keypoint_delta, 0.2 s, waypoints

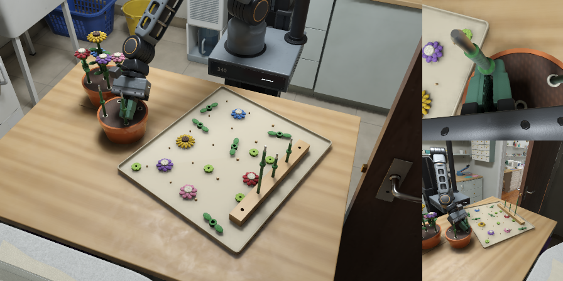R -225 798 886, -16 63 -76, -98 0 20, 7. Base. Camera 898, 1 71 70, 100 -2 0

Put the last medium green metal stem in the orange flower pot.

R501500496490500501502500499
